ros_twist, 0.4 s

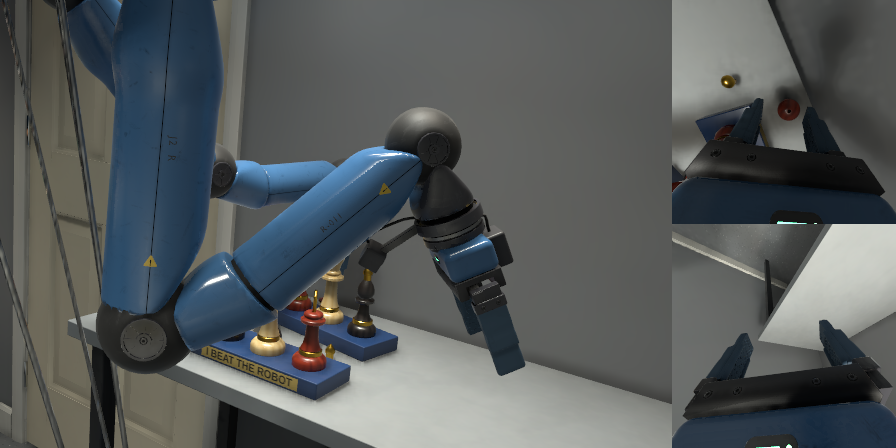R 376 -358 223, 41 -20 -89, 49 87 3, 94. L 643 334 80, 5 24 -97, 97 -24 -1, 57. Base. Camera -178 -814 467, 58 79 -19, 81 -57 10

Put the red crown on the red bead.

right_twist: {linear: {x: 0.000, y: 0.000, z: 0.000}, angular: {x: 0.00, y: 0.00, z: 0.00}}
right_gripper: {position: 0.094}
left_twist: {linear: {x: 0.024, y: -0.012, z: -0.059}, angular: {x: -0.01, y: 0.00, z: 0.04}}
left_gripper: {position: 0.057}
cmd_vel: {linear: {x: 0.000, y: 0.000}, angular: {z: 0.000}}
